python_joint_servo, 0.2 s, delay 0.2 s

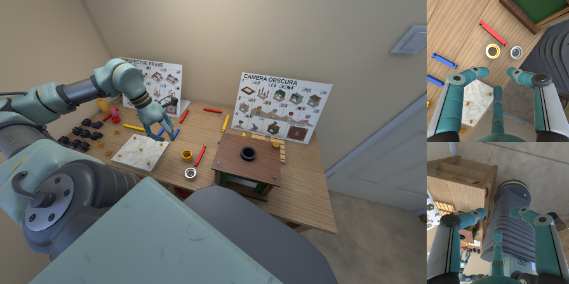R joints 3 124 -7 108 -67 89 -19, 335 -427 322, 0 29 -96, -100 0 0, 49, tips 0 -33 147, 28 16 147, -28 16 146. L joints 109 100 -102 128 -108 100 -98, 294 410 182, 11 -28 -95, -11 -96 27, 38, tips 0 27 146, 23 -14 147, -23 -14 146. Torso joints 328. Base. Head 35 50. Camera 86 44 598, 52 37 -77, 57 -82 0
right.servo_j([0.059, 2.158, -0.128, 1.879, -1.178, 1.557, -0.337])
right.gripper.move(0.049)
right.move_thumb(0.000, -0.033, 0.147)
right.move_index(0.028, 0.016, 0.147)
right.move_middle(-0.028, 0.016, 0.146)
left.servo_j([1.894, 1.749, -1.785, 2.236, -1.889, 1.741, -1.711])
left.gripper.move(0.038)
left.move_thumb(0.000, 0.027, 0.146)
left.move_index(0.023, -0.014, 0.147)
left.move_middle(-0.023, -0.014, 0.146)
torso.move(0.328)
base.move(0.000, 0.000, 0.000)
head.move(0.611, 0.874)

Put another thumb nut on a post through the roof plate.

right.servo_j([0.056, 2.155, -0.129, 1.882, -1.180, 1.551, -0.333])
right.move_thumb(0.000, -0.032, 0.147)
left.servo_j([1.843, 1.965, -1.770, 2.049, -2.022, 1.884, -1.664])
left.move_index(0.023, -0.014, 0.146)
torso.move(0.331)
